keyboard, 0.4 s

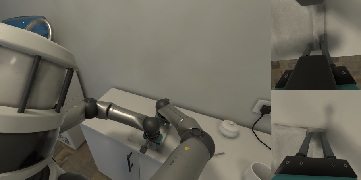R 145 660 547, 15 95 28, 88 0 -47, 34. L 74 660 417, 12 97 22, 88 -1 -47, 33. Camera 676, -2 58 81, 100 4 0

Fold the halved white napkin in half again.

R> d2 s1 L> d3 s1
